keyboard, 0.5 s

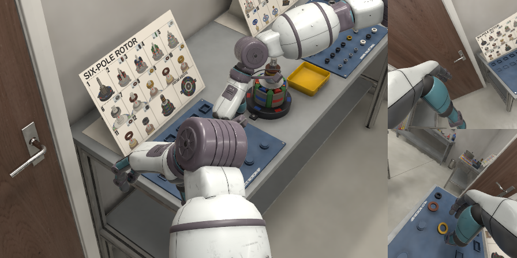R 106 1149 1105, 1 100 0, -66 1 -75, 54, tips 21 21 153, 34 95 155, 9 95 155. L -61 805 612, 0 100 0, 86 0 -51, 119, tips 21 14 152, 30 -130 154, 6 -130 154. Camera 1242, 0 72 70, 100 0 0

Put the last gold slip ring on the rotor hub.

R> a3 f26 s5 x1
